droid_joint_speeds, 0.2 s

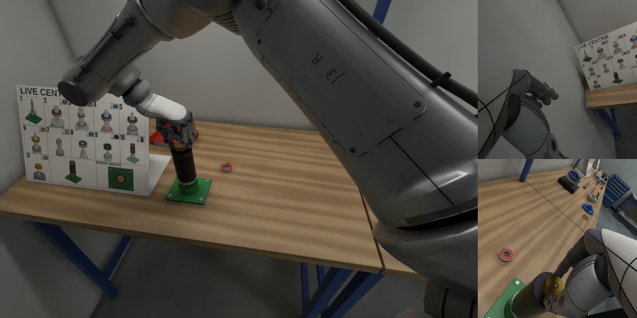R joints 124 14 -126 74 138 -92 168, 635 -47 187, 0 0 -100, -39 -92 0, 14, tips 15 29 134, 16 71 135, 7 47 74, -11 44 66. L joints 15 108 31 104 106 -94 26, 460 524 500, 0 0 -100, -100 0 0, 104, tips 9 10 133, 25 -112 135, 7 -113 135, -11 -113 131. Torso joints 713. Base. Head -20 41. Camera 134 -25 559, 70 -26 -66, -34 -94 0

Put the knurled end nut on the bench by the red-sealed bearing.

[0.27, 0.19, -0.04, 0.88, -0.79, 0.70, -0.80, 1.00, 0.000, 0.000, 0.000, 0.000, 0.000, 0.000, 0.000, 0.000, -0.009, 0.000, 0.005, -0.014, 0.00, 0.02, -0.01, -0.01, 0.02, 0.02, -0.01, 0.00, 0.000, 0.000, 0.000, 0.000, 0.000, 0.000, 0.000, 0.000, 0.000, 0.000, 0.000, 0.000, -0.004, 0.000, 0.000, 0.00, 0.00, 0.00]
